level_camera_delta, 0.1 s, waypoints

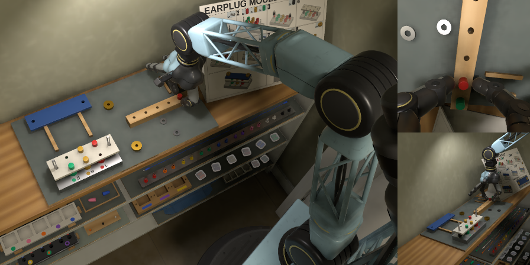R 72 1052 735, -3 100 4, -59 -5 81, 24, tips 0 -25 176, 30 124 157, 0 23 178, -30 124 157. Camera 1108, 11 86 50, 99 -12 0

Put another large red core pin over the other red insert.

R500500500500500500489t500506500i500500500m500495500r500500501
